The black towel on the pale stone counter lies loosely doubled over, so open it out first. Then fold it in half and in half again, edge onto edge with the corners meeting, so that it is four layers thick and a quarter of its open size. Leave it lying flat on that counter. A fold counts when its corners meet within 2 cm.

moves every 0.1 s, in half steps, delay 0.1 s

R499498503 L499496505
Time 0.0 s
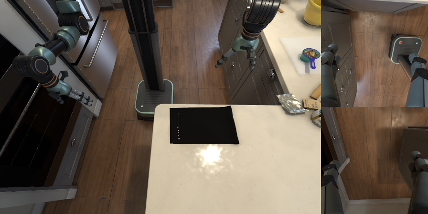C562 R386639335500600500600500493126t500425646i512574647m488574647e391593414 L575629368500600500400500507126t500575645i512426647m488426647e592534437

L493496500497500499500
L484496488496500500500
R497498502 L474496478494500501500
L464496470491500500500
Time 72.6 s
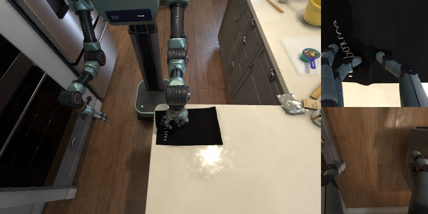C562 R386690335500600500600500493126t500425646i512574647m488574647e391644414 L506664311502600492600498496046t500511645i512427647m488469647e510633390

Lm500508500
L504508502m500508500
Lm500509500
L504508502502500496500m500509499
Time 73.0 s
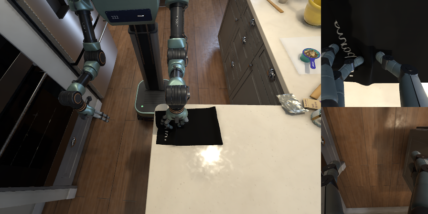C562 R386690335500600500600500493126t500425646i512574647m488574647e391644414 L506664311502600492600498496044t500511645i512427647m488472647e510633390

hold
Lm500506499
hold
hold
L502506503498500497500
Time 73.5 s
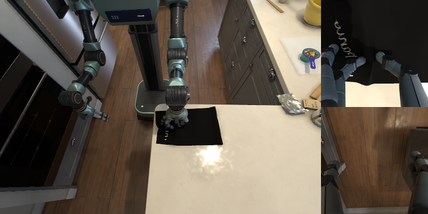C562 R386690335500600500600500493126t500425646i512574647m488574647e391644414 L506664311502600493600497495042t500511645i512427647m488476647e510633390

L502506503495500496500
hold
L502506503498500497500
hold
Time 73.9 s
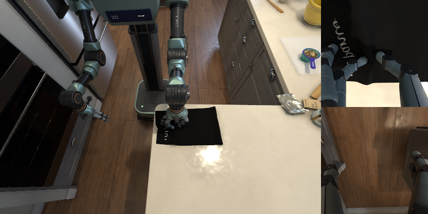C562 R386690335500600500600500493126t500425646i512574647m488574647e391644414 L506664311503599490600497496041t500511645i512426646m488479647e510634391

L499504503500500496500
hold
L499506503
hold
L501498502500500500500
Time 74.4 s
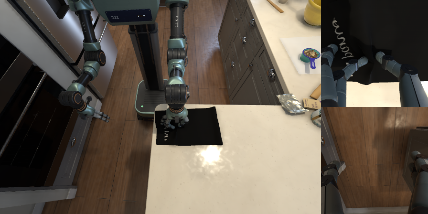C562 R386690335500600500600500493126t500425646i512574647m488574647e391644414 L507664311503599490600496495041t500511645i512425646m488480647e510634391

hold
hold
L499498503
hold
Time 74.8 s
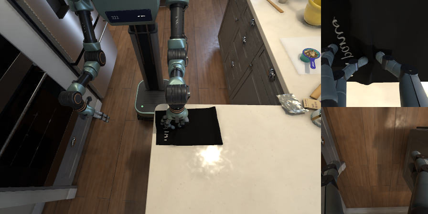C562 R386690335500600501600500493126t500425646i512574647m488574647e391644414 L507664311503599490600497495041t500511645i512425646m488480647e510634391

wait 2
L501502502
L501504502
hold
L499504503
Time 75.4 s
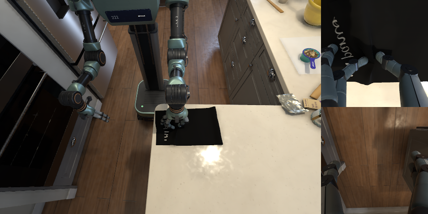C562 R386690335500600500600500493126t500425646i512574647m488574647e391644414 L507664311503599490600497495041t500511645i512425646m488480646e510634391

hold
hold
L501506502
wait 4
Lm500505501
hold
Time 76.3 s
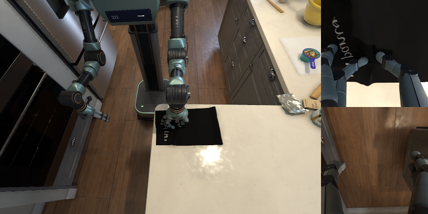C562 R386690335500600500600500493126t500425646i512574647m488574647e391644414 L506664311502599490600498495041t500511645i512425646m488480646e510634391

Lm500505501
Lm500506500
Lm500507500
Lm500507499
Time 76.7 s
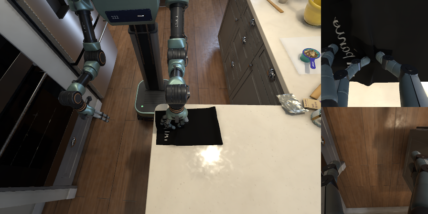C562 R386690335500600500600500493126t500425646i512574647m488574647e391644414 L506664311502599490600497495038t500511646i512426647m488485648e510634391

Lm500507499
hold
hold
Lt500497500m500509496
L504506502
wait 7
L501500502503500501500
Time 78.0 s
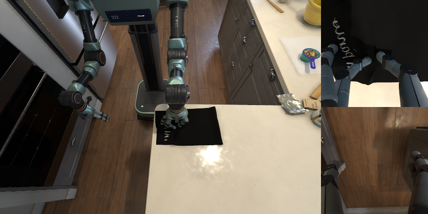C562 R386690335500600500600500493126t500425646i512574647m488574647e391644414 L506664311502599490600497495038t500512647i512425646m488487647e510634391

L501502502
L501502502504498500500
L501502502504498500500
L501500502505500501500
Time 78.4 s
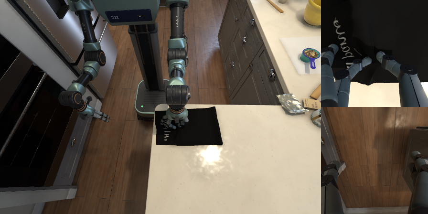C562 R386690335500600501600500493126t500425646i512574647m488574647e391644414 L506664311502600492600498496038t500512647i512426647m488487647e510633390

L502500503
hold
L502500503501500502500
hold
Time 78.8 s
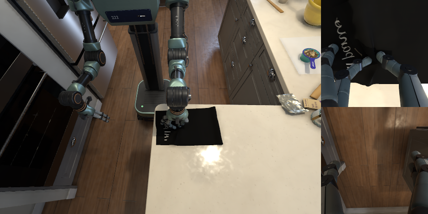C562 R386690335500600501600500493126t500425646i512574647m488574647e391644414 L506664311501600494600499496038t500512647i512426647m488488647e510632389

hold
L501498502503500501500
L501498502504500502500
L503496501505500504500
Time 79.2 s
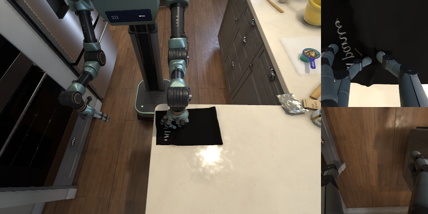C562 R386690335500600501600500493126t500425646i512574647m488574647e391644414 L506664311500600495600499495038t500512647i512426647m488488647e511632389

L503494501505500504500
hold
hold
hold
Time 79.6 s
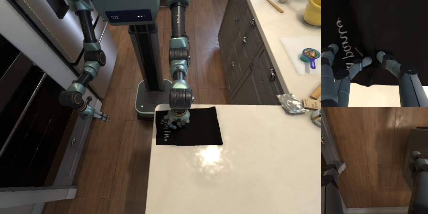C562 R386690335500600501600500493126t500425646i512574647m488574647e391644414 L507663311498600499600502495038t500512647i512426647m488488647e512630387

L499498503i500501499
Li500502500
Li500503500
Li500505501
hold
Li500505501
Li500504500
Li500504500
Li500504500
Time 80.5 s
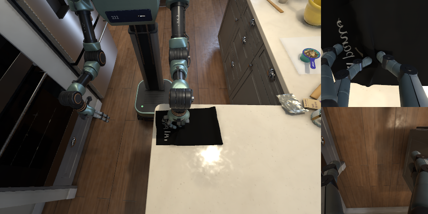C562 R386690335500600501600500493126t500425646i512574647m488574647e391644414 L507663311498600498600502495034t500512647i512436647m488488647e512630387

Li500505500
Li500505500
Li500505500
Li500504500
Li500512501
Li500512501
Li500512501
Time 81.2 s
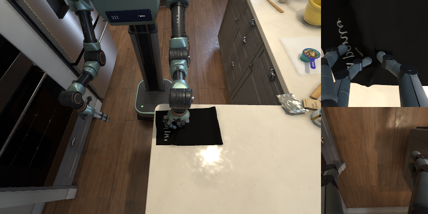C562 R386690335500600501600500493126t500425646i512574647m488574647e391644414 L507663311498600498600502495029t500513647i512444648m488488647e512630387

Li500512500
Li500512500
Li500511499
Li500508499
